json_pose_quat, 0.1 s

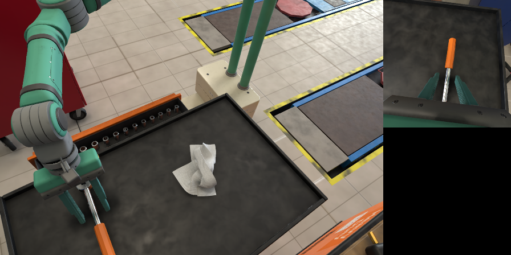R 591 625 939, -1 34 -94, 100 0 0, 51. Camera 506 898 1583, -33 -48 -81, -87 50 6
{"arm": {"position": [0.591, 0.625, 0.939], "rotation": [0.123, -0.696, -0.697, -0.120], "gripper": 0.051}}

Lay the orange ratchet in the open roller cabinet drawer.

{"arm": {"position": [0.592, 0.627, 0.931]}}
